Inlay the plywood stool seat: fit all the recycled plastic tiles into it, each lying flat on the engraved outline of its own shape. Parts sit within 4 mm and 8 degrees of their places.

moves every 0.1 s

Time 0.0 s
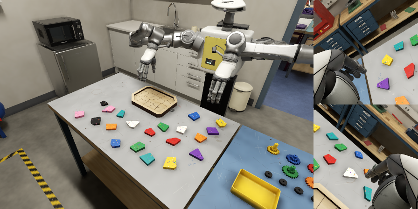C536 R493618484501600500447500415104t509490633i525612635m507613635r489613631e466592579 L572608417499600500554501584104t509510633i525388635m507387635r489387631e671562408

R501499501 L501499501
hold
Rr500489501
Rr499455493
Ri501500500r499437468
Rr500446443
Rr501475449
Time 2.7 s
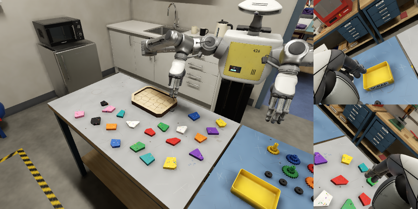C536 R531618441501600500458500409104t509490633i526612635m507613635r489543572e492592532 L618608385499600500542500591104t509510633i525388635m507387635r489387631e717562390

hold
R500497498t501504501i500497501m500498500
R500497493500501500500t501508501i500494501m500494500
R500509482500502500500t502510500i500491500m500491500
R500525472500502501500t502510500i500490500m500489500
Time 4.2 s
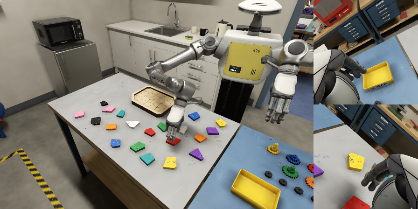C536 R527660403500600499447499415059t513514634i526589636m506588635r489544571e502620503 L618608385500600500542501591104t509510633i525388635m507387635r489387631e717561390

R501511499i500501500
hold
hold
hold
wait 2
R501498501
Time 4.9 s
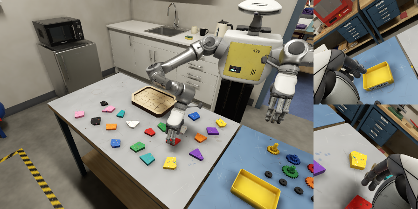C536 R527664402499600498447498415061t512513634i526589636m506589635r489544572e503623503 L618608385500600500542501591104t509510633i525388635m507387635r489387631e717562390

hold
R502498501
hold
R501499501
R500500501
R500508501
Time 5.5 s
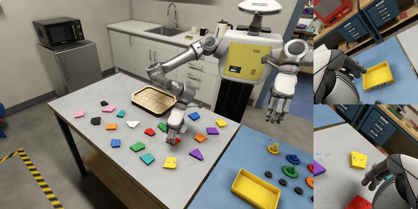C536 R527664402499600498447498415061t512513634i526589636m506589635r489544572e503623503 L618608385500600500542501591104t509510633i525388635m507387635r489387631e717562390

R499515501
R500516501
R500511501
R501506501
hold
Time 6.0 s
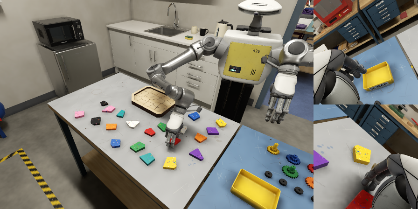C536 R527671402499600498447498415061t512512634i526589636m506589635r489544572e504625504 L618608385500600500542501591104t509510633i525388635m507387635r489387631e717562390

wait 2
Rt501504500i500497500m500497500
Rt501505500i500495500m500495500
Rt501505500
Rt501504500i500495500m500495500
Rt501504500i500495500m500495500
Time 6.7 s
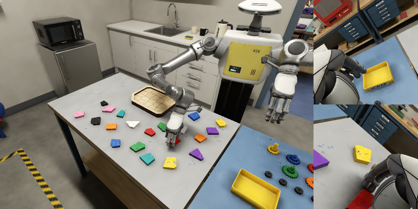C536 R527671402499600498447498415050t513518634i526584636m506584635r489544572e504625504 L618608385500600500542501591104t509510633i525388635m507387635r489387631e717562390

Ri500495500m500495500
Rt500499500i500494500m500498500
Rt500501500i500499500
Rt500507499i500498499m500497499r500500499
Rt501514498i499496499m500495498r500500497
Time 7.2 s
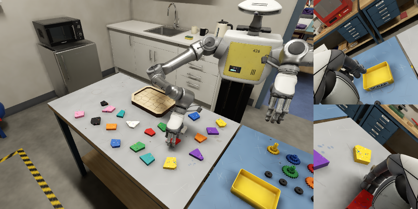C536 R527671402499600498447498415046t513518634i526580636m506581635r489544572e504625504 L618608385500600500542501591104t509510633i525388635m507387635r489387631e717562390

Rt501516498i499494499m500493498
Rt501514498i499493499r500500497
Rt501514498i499492499m500492498r500500497
Rt501514498r500500497
R501494501t501514498r500500497
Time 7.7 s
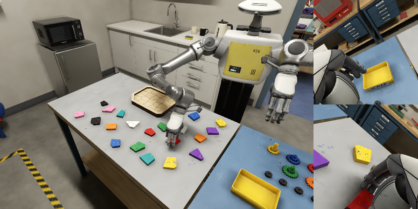C536 R527671402499600498447498415044t514520634i526579635m506580635r489544566e504625504 L618608385500600500542501591104t509510633i525388635m507387635r489387631e717562390

R501487501t501514498r500501497
R501478504500502500500t501515498r500501497
R500469510500506499500t501515498r500501497
R499467524499513499500t501515498r500501497e495491506
R499474542499523498500t501515497
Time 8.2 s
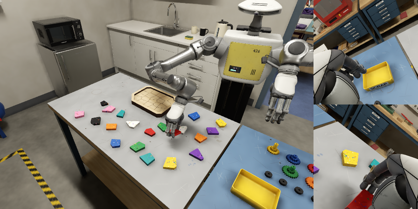C536 R527658409500600497435498424044t514520634i526579636m506580635r489546561e501621505 L618608385500600500542500591104t509510633i525388635m507387635r489387631e717561390

R500485556500530497500t501515497r500501498
R501494562500533497500t501515497e489482519
R500500564501534497500t501515497e486467518
R498500565501535496500t501515498e487460517
R499499564502535496500t500514498e488460516
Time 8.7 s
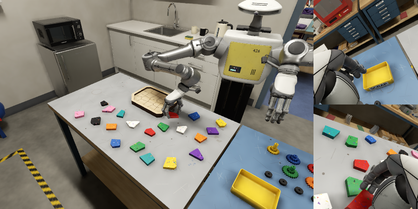C536 R527656442504600493404502474044t514520634i526579636m506580635r489546560e495609517 L618608385500600500542500591104t509510633i525388635m507387635r489387631e717561390

R500498562502535496500t500514498e491461513
R500498561503535495500t500515497e493459514
R499499562503535495500t500515497e495461519
R498499562503535495500t500515498e497461523
R499499560503534495500t500515498e499463528
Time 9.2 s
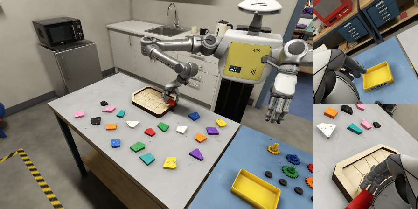C536 R526656473507599491407510535044t514520634i526579636m506580635r489546560e492588528 L618608386500600500542501591104t509510633i525388635m507387635r489387631e717561390

R499500554503531495500t500515498e501476531
R500502546503526495500t500515497e503487530
R500506534503518496500t500515497m500493499e502493524
R501509521502510498500t500515497e501498512
R501508510502505499500t500515497
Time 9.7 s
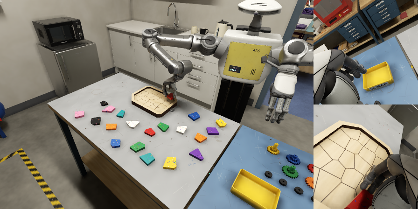C536 R526659491510599490425514565043t514520634i526579636m506581636r489546560e493580542 L618608386500600500542501591104t509510633i525388635m507387635r489387631e717562390

Rt500514497
R502500501t500514497
Rt500514498
Rt500514498
R501500500500499500500t500514498
